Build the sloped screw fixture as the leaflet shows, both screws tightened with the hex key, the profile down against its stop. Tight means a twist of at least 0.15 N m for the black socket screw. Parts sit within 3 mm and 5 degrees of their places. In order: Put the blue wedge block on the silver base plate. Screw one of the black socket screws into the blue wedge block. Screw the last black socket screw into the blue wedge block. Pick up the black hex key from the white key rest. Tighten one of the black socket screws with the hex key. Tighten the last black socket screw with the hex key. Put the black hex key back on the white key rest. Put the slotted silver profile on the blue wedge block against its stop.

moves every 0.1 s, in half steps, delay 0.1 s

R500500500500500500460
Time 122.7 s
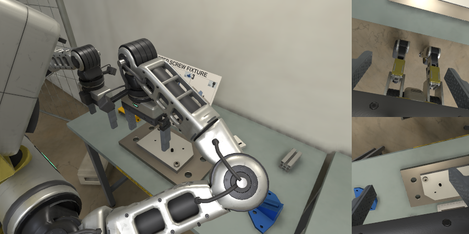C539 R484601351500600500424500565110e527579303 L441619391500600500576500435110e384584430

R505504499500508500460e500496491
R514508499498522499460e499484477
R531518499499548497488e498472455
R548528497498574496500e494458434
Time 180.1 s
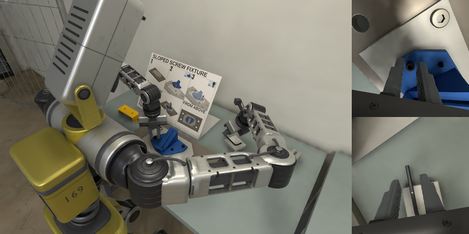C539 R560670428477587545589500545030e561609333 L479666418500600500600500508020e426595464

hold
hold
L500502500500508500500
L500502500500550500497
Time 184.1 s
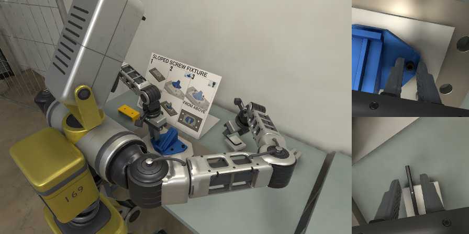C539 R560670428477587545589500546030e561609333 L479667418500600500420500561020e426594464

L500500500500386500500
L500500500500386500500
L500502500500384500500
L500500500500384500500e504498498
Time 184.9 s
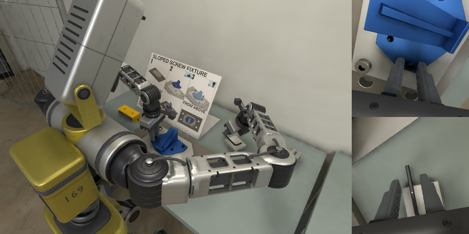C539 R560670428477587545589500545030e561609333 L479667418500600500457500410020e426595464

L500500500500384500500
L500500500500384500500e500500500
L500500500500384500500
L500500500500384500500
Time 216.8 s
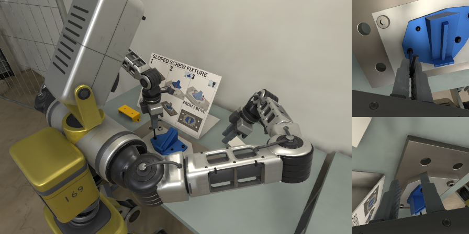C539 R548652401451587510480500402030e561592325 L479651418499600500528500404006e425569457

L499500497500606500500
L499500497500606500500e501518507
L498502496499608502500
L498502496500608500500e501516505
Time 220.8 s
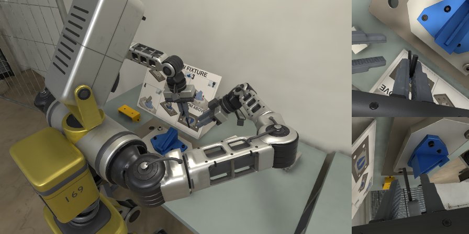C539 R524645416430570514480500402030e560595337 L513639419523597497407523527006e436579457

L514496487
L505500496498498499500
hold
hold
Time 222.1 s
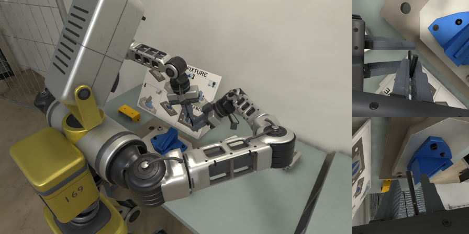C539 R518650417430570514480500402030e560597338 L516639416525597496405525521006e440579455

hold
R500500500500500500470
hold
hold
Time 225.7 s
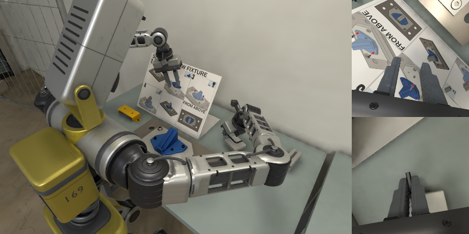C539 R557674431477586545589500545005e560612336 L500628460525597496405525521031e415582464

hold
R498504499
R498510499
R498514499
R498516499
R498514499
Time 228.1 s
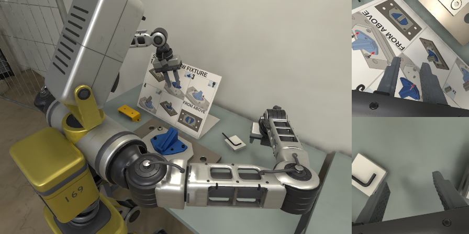C539 R590663403516591539593499464065e562602313 L500628460525597496405525521031e415582464

R587498437510556494500e495500468
R577504450510548494500e496500482
R552518474505530496500e502508501
R526526499501510498500e502510517
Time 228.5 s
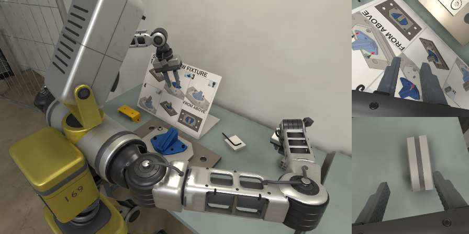C539 R610662389535587534570500428065e561601305 L500628460525597496405525521031e415582464

R509520508
hold
hold
R500500500
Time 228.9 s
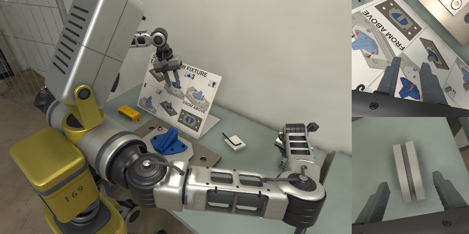C539 R613666389537587533567500425065e561602308 L500628460525597496405525521031e415582464

hold
R502506504
R506514506
R512526511
R516536516
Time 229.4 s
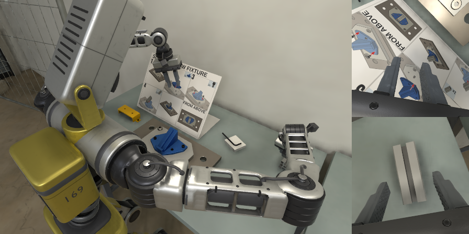C539 R614667390537587533567500425065e561603309 L500628460525597496405525521031e415582464

R519540520
R520538518
R514528512
R507516508
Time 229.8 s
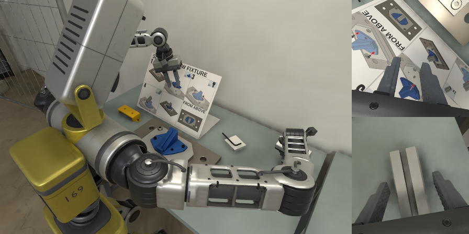C539 R618676393537587533567500425065e562607316 L500628460525597496405525521031e415582464

R504506505
hold
hold
R498500499500500500460
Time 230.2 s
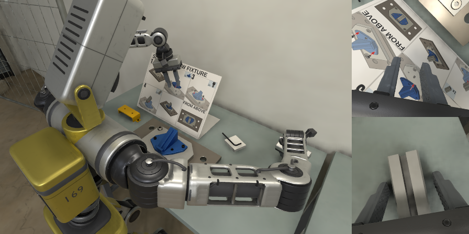C539 R619678395537587533567500425065e562608318 L500628460525597496405525521031e415582464

R500500500500500500460
R500500500500500500460
R500502500500500500461
R500500500
R500490500
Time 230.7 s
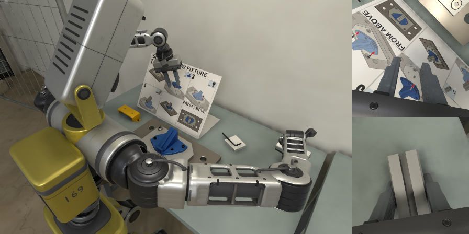C539 R619678395537587533567500425040e562608318 L500628460525597496405525521031e415582464

R500476500
R500456500
R500444500
R500452500
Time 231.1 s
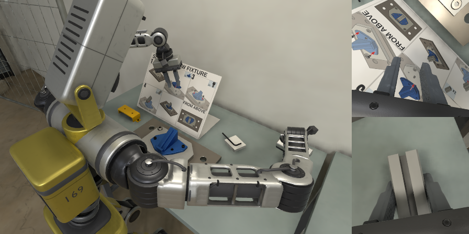C539 R619673395537587533567500425040e562606317 L500628460525597496405525521031e415582464

R500468500
R500484500
hold
hold
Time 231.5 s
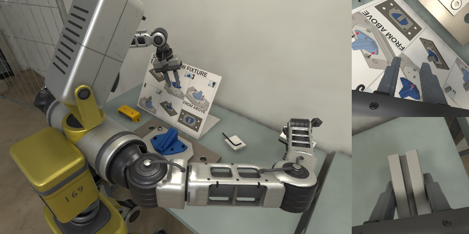C539 R619665394537587533567500425040e562603316 L500628460525597496405525521031e415582464

hold
R483498497495490497500
R462494494488478493500
R433490489478458490500
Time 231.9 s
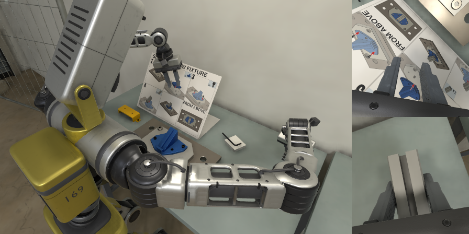C539 R616665394537587533571497429040e562603315 L500628460525597496405525521031e415582464

R405486485469440489500
R387484484466430487500e494476467
R381484483464424486500
R380484480465422489500
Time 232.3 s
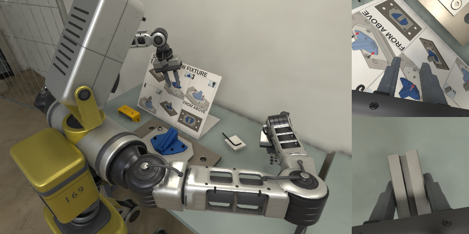C539 R595662391532590528593476471040e561599307 L500628460525597496405525521031e415582464

R382484481466422490500
R381484483468420491500
R382484486470420492500
R381484494472420493500e503480523
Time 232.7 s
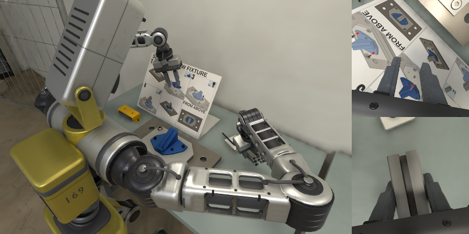C539 R569659387524594522588469535040e560596303 L500628460525597496405525521031e415582464

R382482504471418495500e506472547
R383482516472418496500e505470567
R386484527476418498500e502472582
R388484535478416499500e497472595
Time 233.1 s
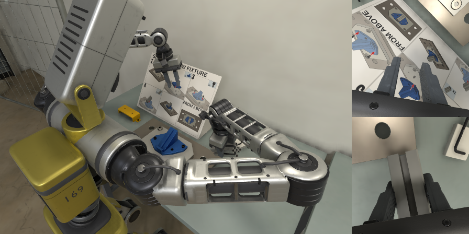C539 R543655389517597515548478585040e561591312 L500628460525597496405525521031e415582464

R389484541479416500500e489474604
R389482545482418504500e482478605
R389482545484418504500e472482606
R388482542485416505500e464488604
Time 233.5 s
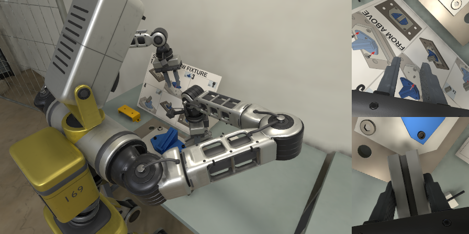C539 R518651398509599508487493599040e559586335 L500628460525597496405525521031e415582464

R391484542487418506500e458494598
R399490539490424506500e452502592
R413500536492434507500e456508576
R449516521495460504500
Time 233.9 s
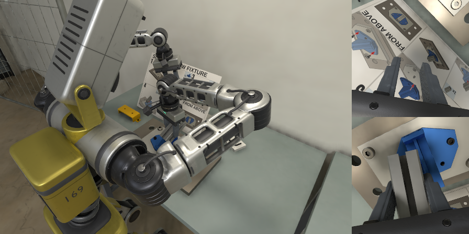C539 R495649407502600501433500574040e549584357 L500628460525597496405525521031e415582464

R483530506499486502500
R499522502
R502508501502500501500
R500500500
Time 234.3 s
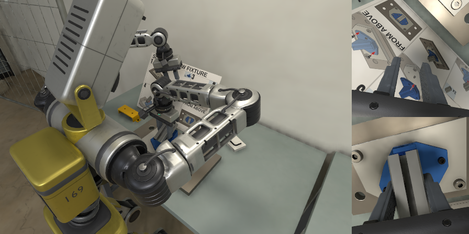C539 R491653409501600500424500565040e546587364 L500628460525597496405525521031e415582464

hold
hold
R501504498
R501510498
R501516498501500498500
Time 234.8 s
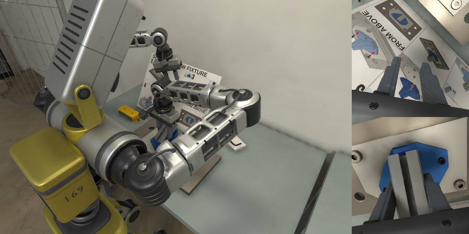C539 R491654408500600501424500565040e546587363 L500628460525597496405525521031e415582464

R500518500
R502516501
R503514502
R500510500
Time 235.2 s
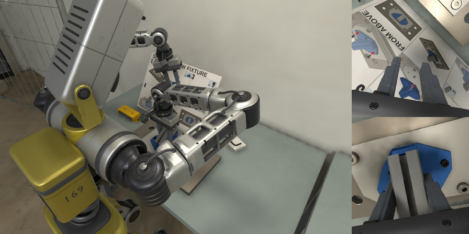C539 R491658409501600501424500565040e546589364 L500628460525597496405525521031e415582464

R496506495
R495506493
hold
R498502499
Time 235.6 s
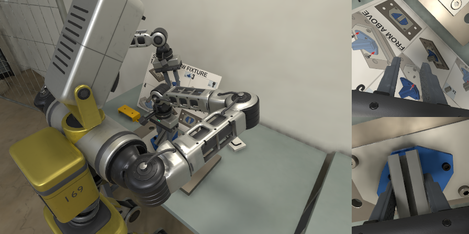C539 R490659408501600501424500565040e546590364 L500628460525597496405525521031e415582464

hold
hold
R500502500501500498520
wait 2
R500500500
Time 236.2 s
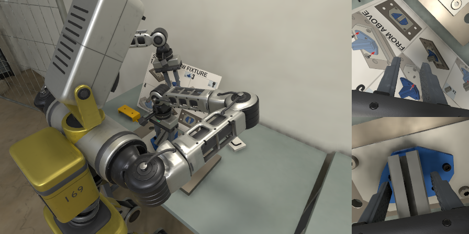C539 R490660408502600501424500565060e546590364 L500628460525597496405525521031e415582464

R500492500
R500476500
R500452500
R498428499
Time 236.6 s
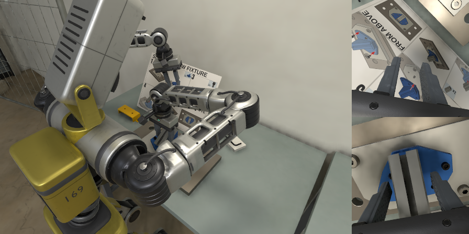C539 R490657408502600502424500565060e546589364 L500628460525597496405525521031e415582464

R498414499
R499412497
R499426497
R500450500e493470492
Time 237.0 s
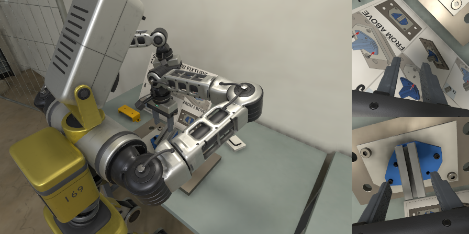C539 R490640407502600502424500565060e545580361 L500628460525597496405525521031e415582464

R499472502
hold
hold
hold
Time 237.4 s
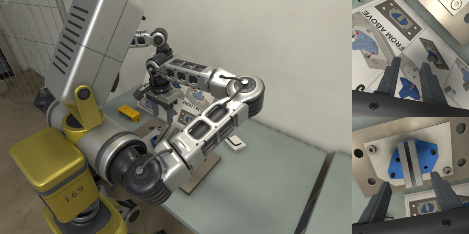C539 R490632407502600502424500565060e544576360 L500628460525597496405525521031e415582464

hold
hold
hold
hold
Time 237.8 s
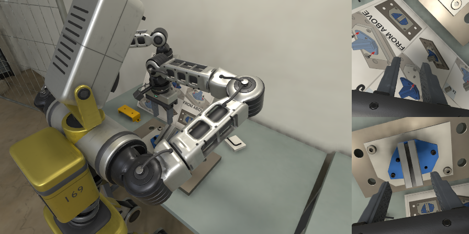C539 R490632407502600501424500565060e544576360 L500628460525597496405525521031e415582464

hold
hold
hold
hold
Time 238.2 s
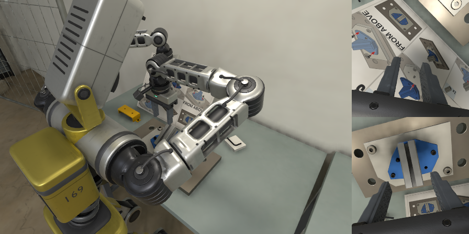C539 R490632407502600501424500565060e544576360 L500628460525597496405525521031e415582464

done
